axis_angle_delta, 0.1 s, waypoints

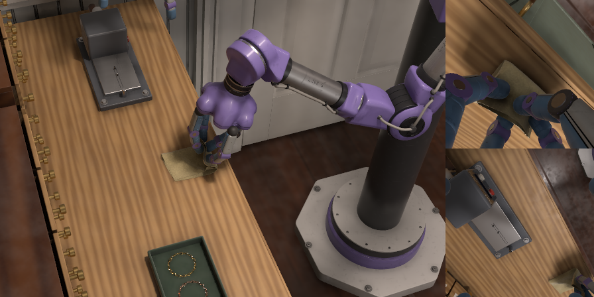R 745 0 1111, 0 0 -100, -47 88 0, 195, tips 0 -110 179, 109 0 179, 0 109 179, -109 0 179. L 629 316 907, 32 7 -95, -93 -19 -32, 0, tips 0 3 174, 29 0 179, 0 -15 181, -29 0 179. Camera 756 1380 2172, -10 -64 -76, -99 10 4

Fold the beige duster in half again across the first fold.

right position: 0.0 0.0 0.0; rotation: 0.62 0.77 -0.15 0.1
left position: 5.3 1.1 -0.8; rotation: -0.18 0.98 -0.06 18.8; thumb: 0.0 0.1 0.1; index: 0.1 0.0 0.0; middle: 0.0 0.7 -0.3; ring: -0.1 0.0 0.0
